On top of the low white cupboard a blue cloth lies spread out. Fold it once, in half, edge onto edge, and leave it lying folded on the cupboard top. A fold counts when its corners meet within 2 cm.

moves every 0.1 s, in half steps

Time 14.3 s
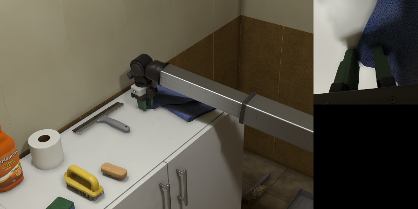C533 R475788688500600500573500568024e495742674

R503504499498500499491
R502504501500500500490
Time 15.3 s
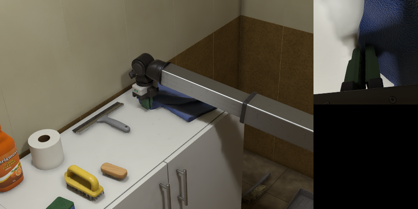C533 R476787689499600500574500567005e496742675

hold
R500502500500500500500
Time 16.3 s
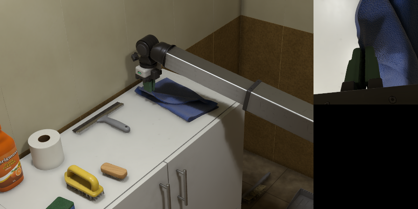C533 R481769696495600500571504570004e502725681

R544428557499492513500
R549444566499492513500
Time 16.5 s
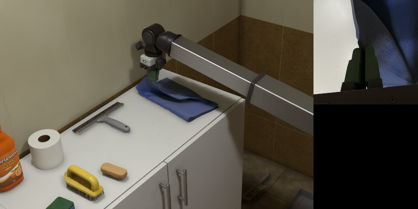C533 R485761702490600499569507572004e508718687

R549470576499494513500
R545498584499494513500
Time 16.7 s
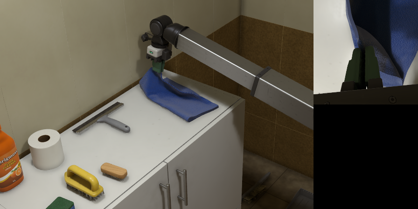C533 R491757710486599498567511573004e515715695

R538526585501492513500
R530548579502492512500
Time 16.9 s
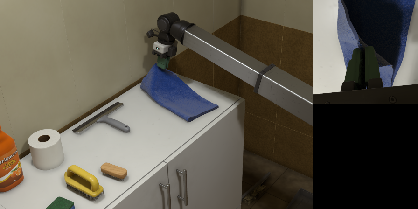C533 R495760720481598498564514575004e521718704

R521566569500494511500
R517572559499494513500
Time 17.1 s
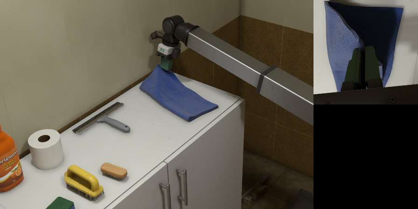C533 R497767728477597497562517577004e525725712

R508572544500494511500
R504564532501496507500
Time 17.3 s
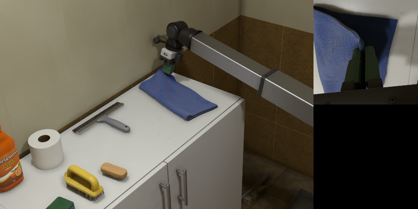C533 R499775734473596496559520578004e528733717

R501550520
R497534512
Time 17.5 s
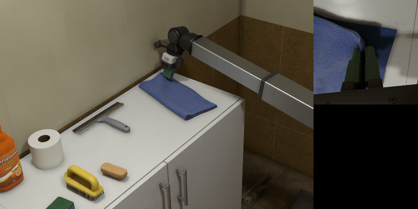C533 R499782736472596497558520579004e529739719

R498516506
hold
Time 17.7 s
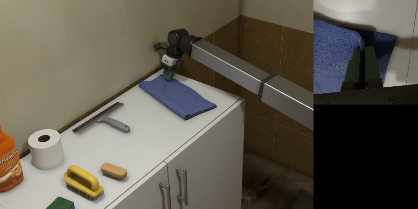C533 R498784737472596497558520579004e529741720

hold
hold
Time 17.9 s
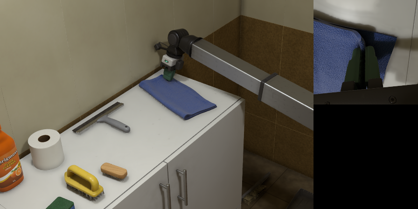C533 R499784737472596497558520579004e529741720

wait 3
R497498497
hold
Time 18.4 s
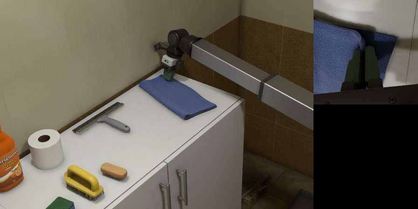C533 R498784737472596497558520579004e529741720

hold
hold
R496496505
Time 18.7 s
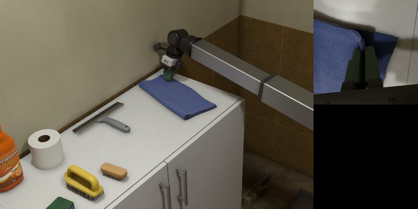C533 R498784737472596497558520579004e528741720

R492496510500500500526
R492498508
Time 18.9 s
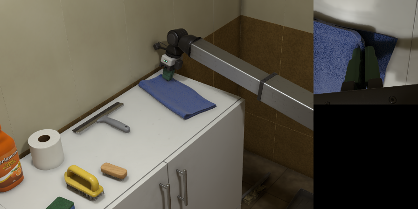C533 R497784738472596497558520579004e528741721

hold
hold
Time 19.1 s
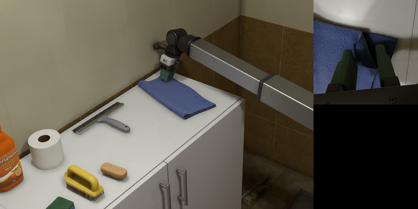C533 R497784739472596497558520579030e527741722

R501492498501500498500
R507468505501508487500
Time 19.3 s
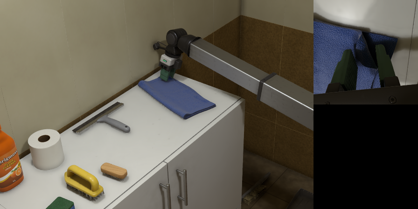C533 R497784739472596497559520579030e527741722

R512446512500514474490
R509462515500518468490
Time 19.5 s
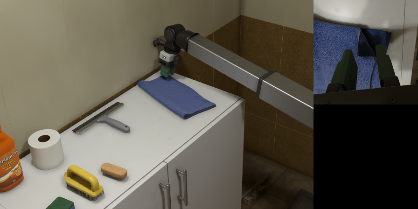C533 R499779740481598498564514575030e524735723

R505494513502516468470
R504528517502512475500
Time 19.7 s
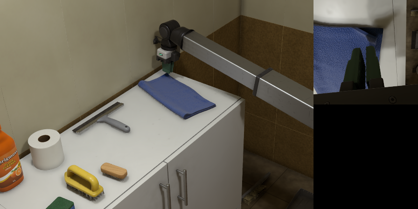C533 R499778742493600499570506571000e519733724

R507546520502508486500
R508544516500504494500
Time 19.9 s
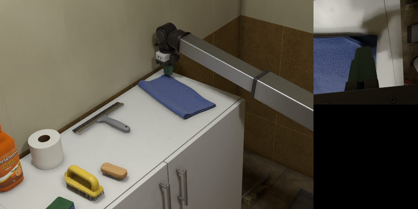C533 R500783744499600500573501569000e517738726

R507530509
R503514503
